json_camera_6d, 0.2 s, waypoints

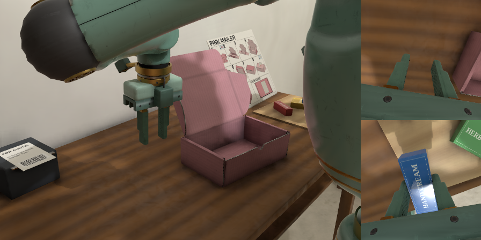R 411 -59 1121, 0 92 39, 81 -22 54, 35. L -56 31 784, -3 91 41, 78 -23 58, 36. Base. Camera 463, 0 -92 -38
{"right": {"position": [0.411, -0.059, 1.121], "rotation": [-0.580, -0.316, 0.751, 0.815, -0.224, 0.535], "gripper": 0.035}, "left": {"position": [-0.056, 0.031, 0.784], "rotation": [-0.620, -0.339, 0.707, 0.784, -0.231, 0.577], "gripper": 0.036}, "base": [0.000, 0.000, 0.000]}

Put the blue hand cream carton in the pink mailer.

{"right": {"position": [0.383, -0.062, 1.097], "rotation": [-0.587, -0.314, 0.746, 0.809, -0.227, 0.542], "gripper": 0.029}, "left": {"position": [-0.056, 0.031, 0.784], "rotation": [-0.620, -0.339, 0.707, 0.784, -0.231, 0.577], "gripper": 0.036}, "base": [0.000, 0.000, 0.000]}
